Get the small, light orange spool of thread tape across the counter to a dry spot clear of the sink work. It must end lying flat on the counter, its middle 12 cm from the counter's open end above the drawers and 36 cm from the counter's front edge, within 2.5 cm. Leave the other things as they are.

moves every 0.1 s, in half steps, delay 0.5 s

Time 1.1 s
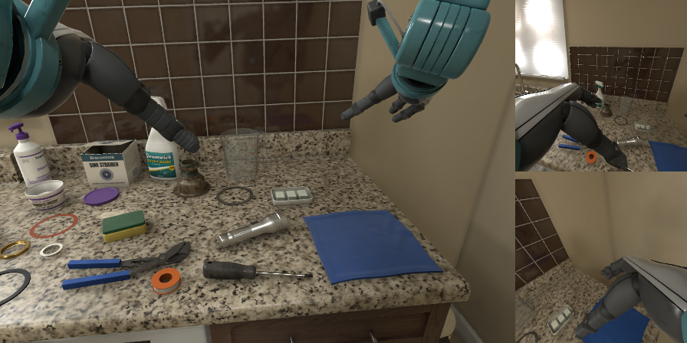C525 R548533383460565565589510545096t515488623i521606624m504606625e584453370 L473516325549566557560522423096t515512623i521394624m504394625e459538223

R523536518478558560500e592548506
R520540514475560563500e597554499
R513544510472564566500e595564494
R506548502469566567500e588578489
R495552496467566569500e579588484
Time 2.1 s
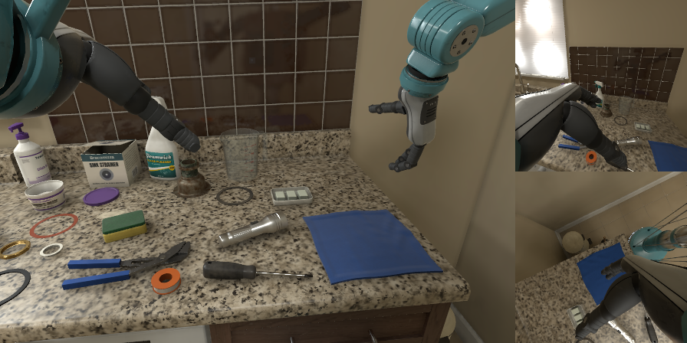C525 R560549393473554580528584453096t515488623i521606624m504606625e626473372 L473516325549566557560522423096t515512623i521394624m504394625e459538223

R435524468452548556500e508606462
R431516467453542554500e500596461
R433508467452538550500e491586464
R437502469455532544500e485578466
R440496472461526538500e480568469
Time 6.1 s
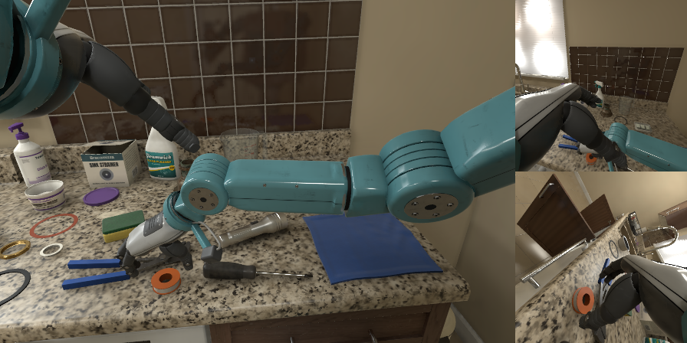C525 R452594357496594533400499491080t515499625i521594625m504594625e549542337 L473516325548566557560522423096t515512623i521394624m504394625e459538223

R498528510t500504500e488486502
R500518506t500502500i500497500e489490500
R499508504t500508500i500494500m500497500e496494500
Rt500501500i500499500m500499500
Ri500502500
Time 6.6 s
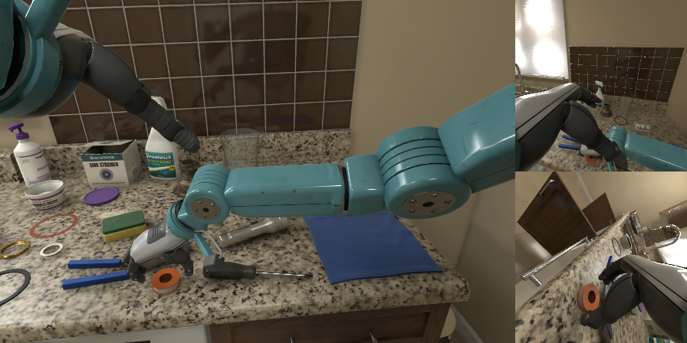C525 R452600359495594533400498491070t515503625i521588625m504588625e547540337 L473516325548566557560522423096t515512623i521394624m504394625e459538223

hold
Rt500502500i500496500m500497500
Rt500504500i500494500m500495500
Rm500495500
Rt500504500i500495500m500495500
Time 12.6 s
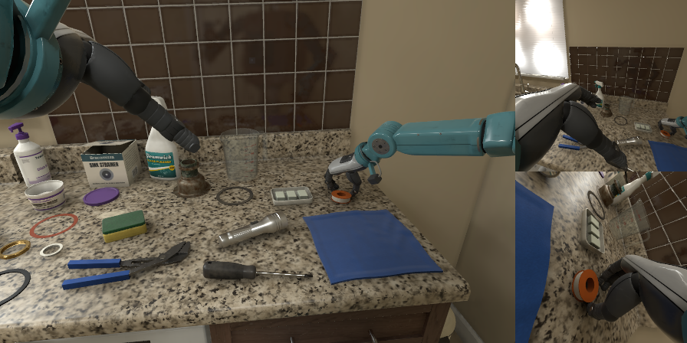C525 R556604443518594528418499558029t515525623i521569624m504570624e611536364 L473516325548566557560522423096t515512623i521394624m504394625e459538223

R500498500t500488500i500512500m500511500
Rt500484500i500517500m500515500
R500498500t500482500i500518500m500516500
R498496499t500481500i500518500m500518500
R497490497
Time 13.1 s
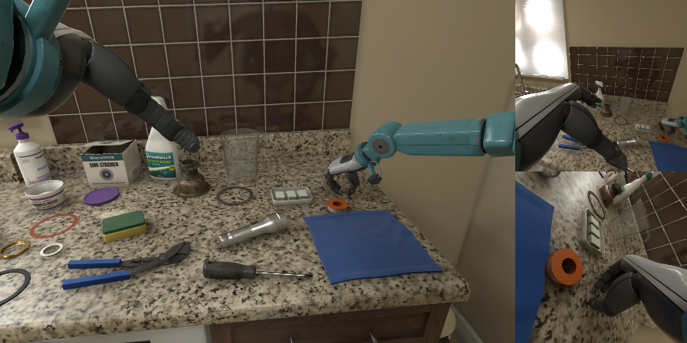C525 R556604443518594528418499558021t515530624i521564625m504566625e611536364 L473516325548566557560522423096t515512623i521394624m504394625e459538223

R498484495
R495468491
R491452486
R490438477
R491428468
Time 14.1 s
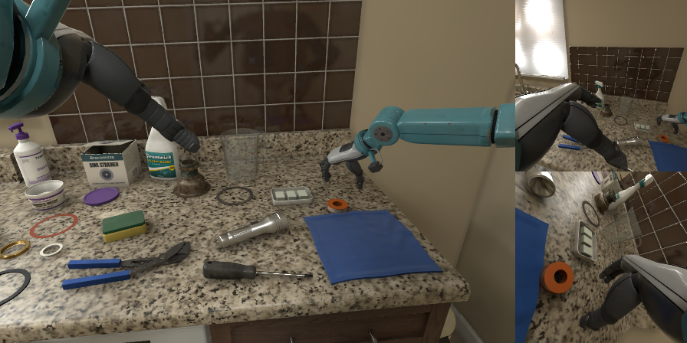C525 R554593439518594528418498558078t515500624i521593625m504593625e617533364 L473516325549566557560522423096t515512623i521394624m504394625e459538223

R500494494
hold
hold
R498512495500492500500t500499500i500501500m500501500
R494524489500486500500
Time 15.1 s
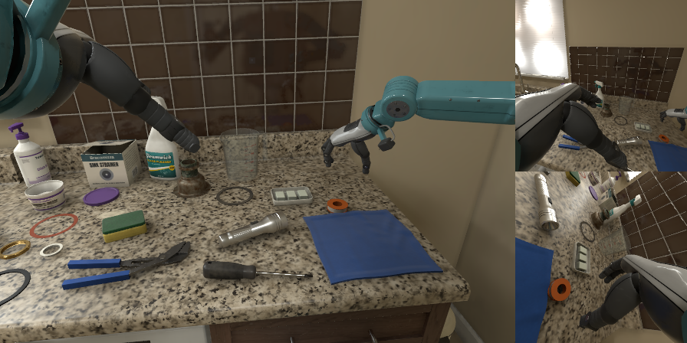C525 R552579427517594529416499554079t515500624i521593625m504593625e626526364 L473516325548566557560522423096t515512623i521394624m504394625e459538223

R494530487499476502500
R494526489499482502500
R495520491500488500500
R496512494500494500500
hold
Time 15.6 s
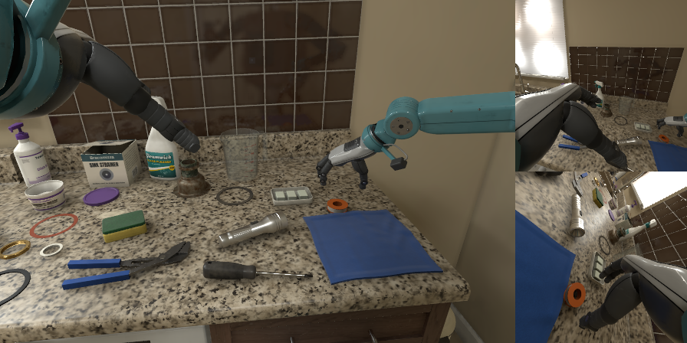C525 R549588423510594532405499532080t515499624i521594625m504594625e627526364 L473516325548566557560522423096t515512623i521394624m504394625e459538223

R501502498
hold
hold
hold
R502516505t500506500i500495500m500495500
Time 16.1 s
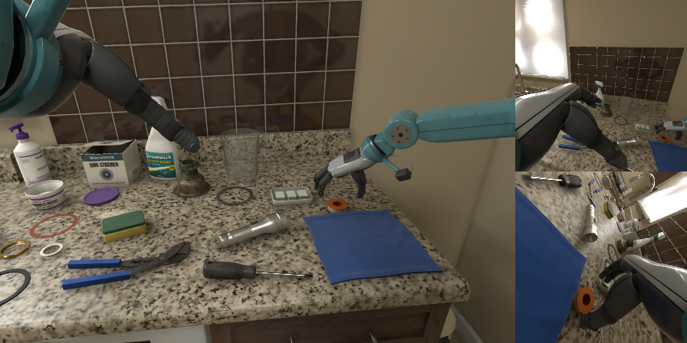C525 R548594421504594533402498518080t515499624i521594625m504594625e626527364 L473516325548566557560522423096t515512623i521394624m504394625e459538223

R503532510
R502538512i500495500m500495500
R504534512t500501500i500499500m500499500
R503526510t500506500i500496500m500498500
R502516507t500503500i500498500m500498500
R499508502t500505500i500497500
Rt501510500i500493500m500495500
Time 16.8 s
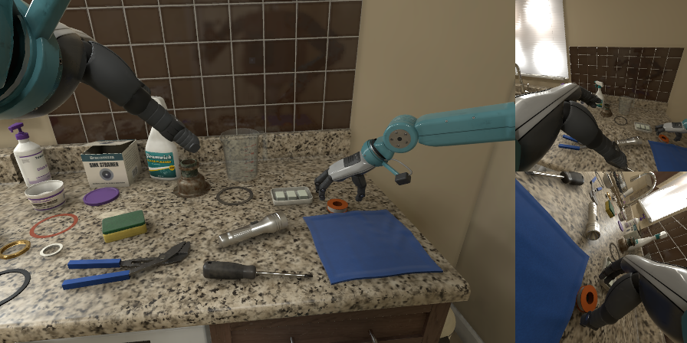C525 R548598421504594533402498518072t515503624i521590625m504590625e625529364 L473516325548566557560522423096t515512623i521394624m504394625e459538223

R500500500t500499500i500499500m500499500
Rt500497500i500501500
Rt500501500i500497500m500497500
Rm500495500
Rt500505500m500495500
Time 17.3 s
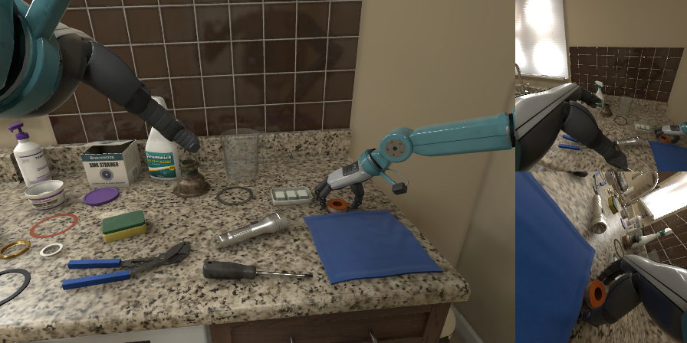C525 R549604423504594533402498518064t515508624i521586625m504587625e622532363 L473516325548566557560522423096t515512623i521394624m504394625e459538223

Rt500504500i500495500m500495500
Rt500504500i500495500m500495500
Rt500504500i500495500m500495500
Rt500499500i501500500m500495500
Rt500504500i500498500m500499500
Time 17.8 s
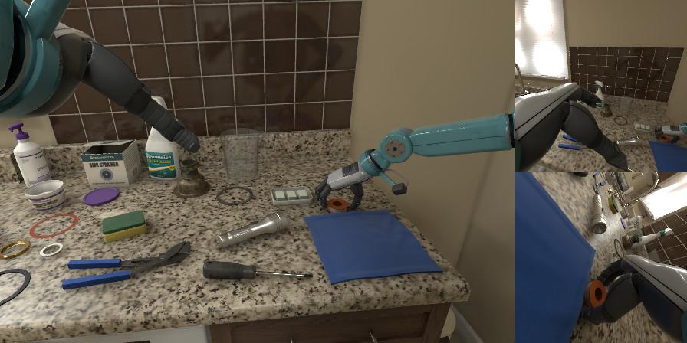C525 R549604423504594533402498518055t515512624i521581625m504583625e622532363 L473516325548566557560522423096t515512623i521394624m504394625e459538223

Rt500510499i500494499m500498499
Rt501517497i499490498m500497498
R500498500t501516497m500495498
R500492500t501517497i500489498m500493499
R500482500
R501472503
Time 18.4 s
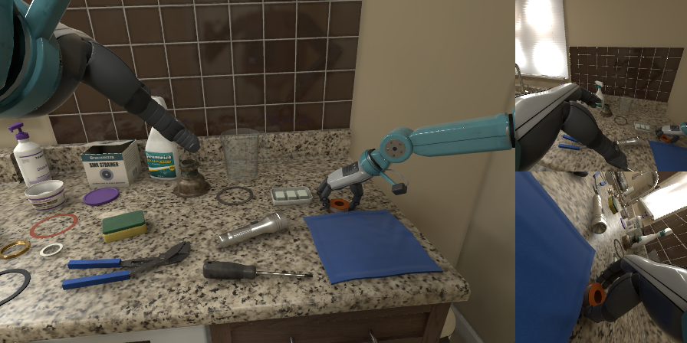C525 R549604423504594533402498518048t515514625i521576626m504576626e622532363 L473516325548566557560522423096t515512623i521394624m504394625e459538223

R502466505498500499500i499488498m500496499
R505468510
R504474512
R503486510
hold
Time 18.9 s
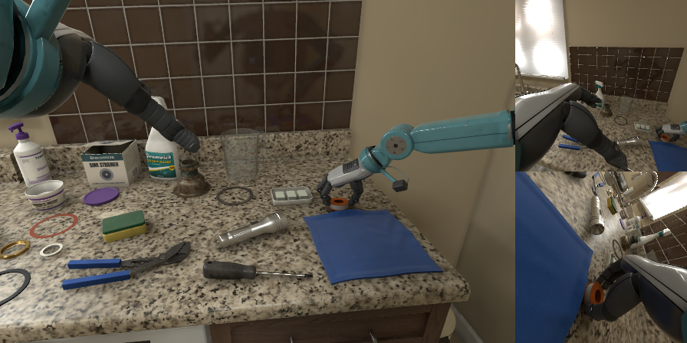C525 R549601423504594533402498518043t515518624i522575625m504575625e623531364 L473516325548566557560522423096t515512623i521394624m504394625e459538223

hold
hold
R507500516500502500500
R515500534500508500500
R520502549500514500500
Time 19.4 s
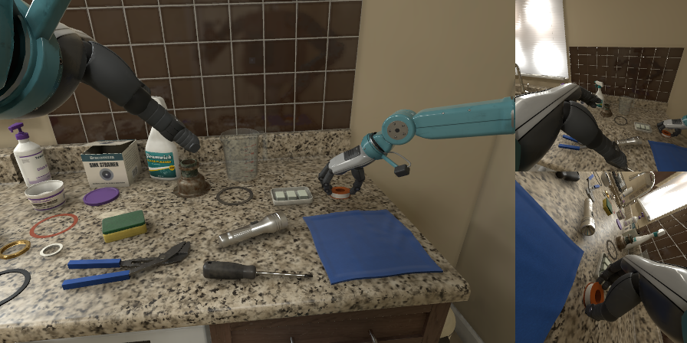C525 R549595426504594533402498518043t515517624i521575625m504575625e624527365 L473516325548566557560522423096t515512623i521394624m504394625e459538223

R521508556503518499500
R519518550503518499500
R516526541502514501500
R512530529502510501500
R506530517
R503526508501502498500
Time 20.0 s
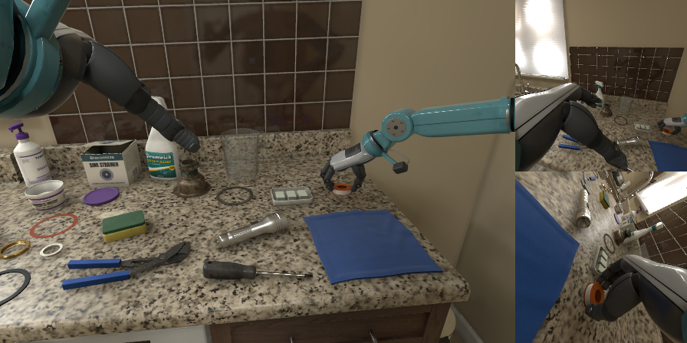C525 R552595431506595532402498522043t515517624i521575625m504575625e622527366 L473516325548566557560522423096t515512623i521394624m504394625e459538223

R500516504
R501508503
hold
hold
Rt501512498i499492498m501498500
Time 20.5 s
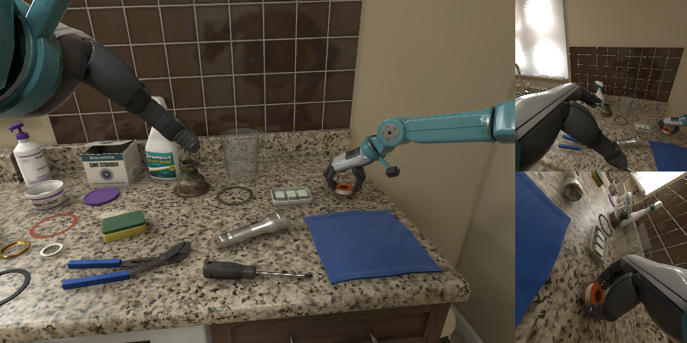C525 R556602442510594532406498534043t515517624i521575625m504575625e615531366 L473516325548566557560522423096t515512623i521394624m504394625e459538223

R503504499t500504500i500497500m500499500
R501502498t500499500i500501500m500501500
R501500498t500499500i500501500m500501500
R500494496t500498500i500502500m500502500
R498484493t500498500i500502500m500503500
R497466490t500494500i500506500m500506501
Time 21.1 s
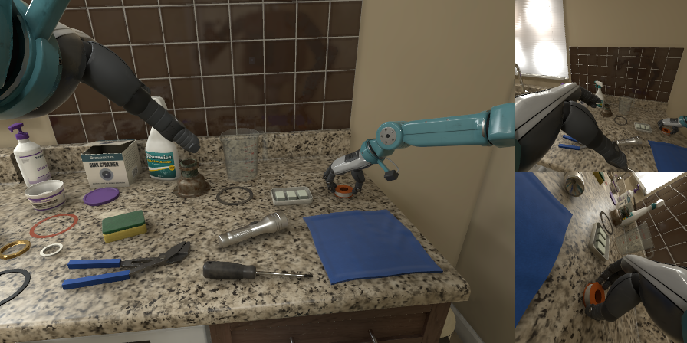C525 R556603443510594533406498534043t515517624i521575625m503574624e613532366 L473516325548566557560522423096t515512623i521394624m504394625e459538223

R496450483t500490500i500511500m500512501
R496436473t500487500i500514500m501515501
R495426464
R496428455
R499436452i499502500
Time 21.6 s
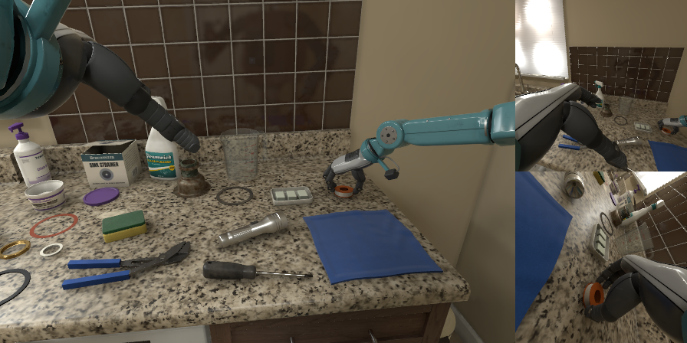C525 R556602442511594532406499534048t515515624i522578626m503577624e615532366 L473516325549566557560522423096t515512623i521394624m504394625e459538223

R502450458
R501466466
R501482481
hold
hold
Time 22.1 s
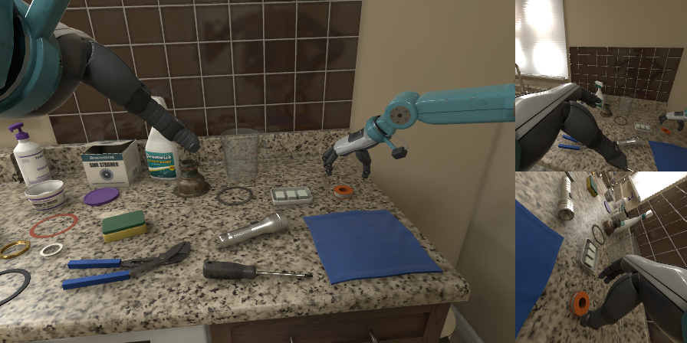C525 R555587435511594533406499534076t515502624i522592626m504592625e627522367 L473516325549566557560522423096t515512623i521394624m504394625e459538223

hold
hold
hold
hold
hold
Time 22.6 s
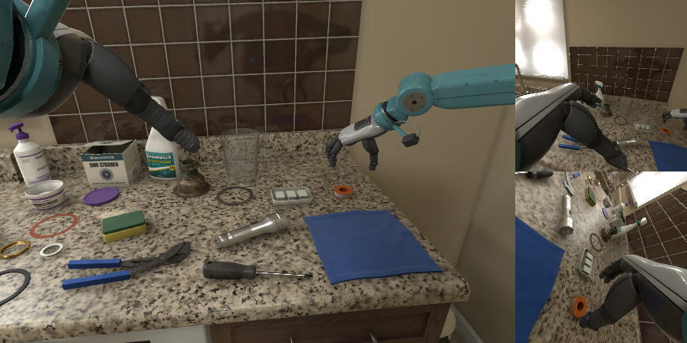C525 R555576426511594533406499534078t515500624i521594626m504593625e633515367 L473516325549566557560522423096t515512623i521394624m504394625e459538223

hold
hold
hold
hold
hold
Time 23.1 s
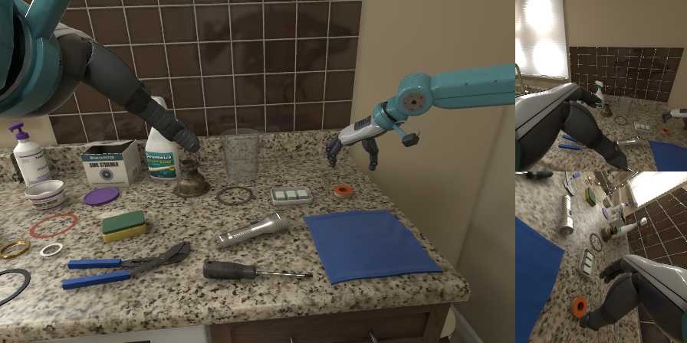C525 R555577426511594532406499534078t515500624i521594626m504593625e633515367 L473516325548566557560522423096t515512623i521394624m504394625e459538223

hold
hold
hold
hold
hold
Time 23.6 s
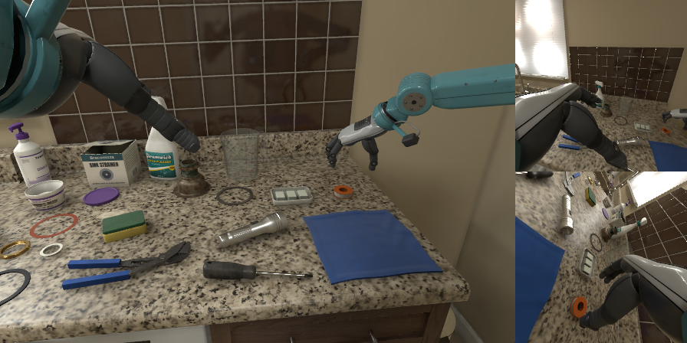C525 R555577426511594532406499534078t515500624i521594626m504593625e633515367 L473516325548566557560522423096t515512623i521394624m504394625e459538223

done
